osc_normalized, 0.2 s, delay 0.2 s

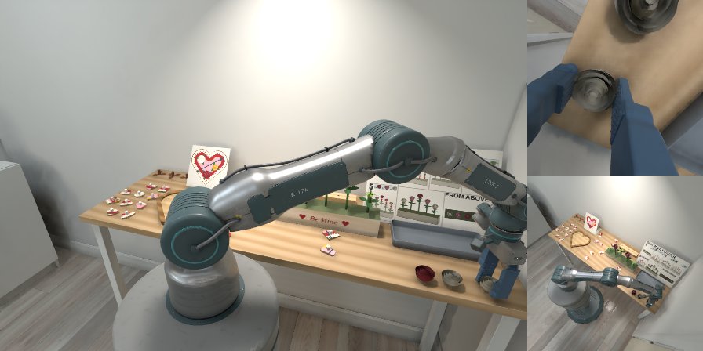R 336 -671 19, 0 0 -100, 98 21 0, 42. Base. Camera -375 -263 600, 87 26 -41, 27 -96 -2

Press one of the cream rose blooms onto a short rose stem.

[0.128, 0.159, 0.181, 0.000, 0.000, 0.000, 0.27, 0.000, 0.000, 0.000]
